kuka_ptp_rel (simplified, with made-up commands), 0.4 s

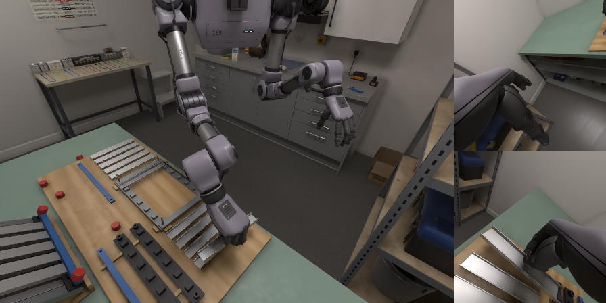R joints 26 -5 70 15 -64 -33, 615 -178 90, 1 0 -100, 86 51 1, 0, tips 15 40 124, 21 54 125, 5 51 125, -11 40 61, -27 38 56. L joints -5 -4 131 -3 -89 -2, 411 261 214, 0 0 -100, -100 0 0, 96, tips 15 12 123, 26 -105 124, 5 -106 125, -16 -106 122, -40 -102 103. Torso joints 655. Base. Camera 933 -315 634, -76 27 -60, 32 95 2

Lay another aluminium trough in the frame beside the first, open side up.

R: PTP_REL {A1 -13.19, A2 5.54, A3 20.48, A4 4.92, A5 -7.30, A6 1.46}
R: SET_ring({ring_x -0.1, ring_y 1.0, ring_z -2.9})
R: SET_little({little_x -0.1, little_y 1.0, little_z -2.8})
L: PTP_REL {A1 0.15, A2 0.06, A3 -0.11, A4 0.03, A5 0.01, A6 0.04}
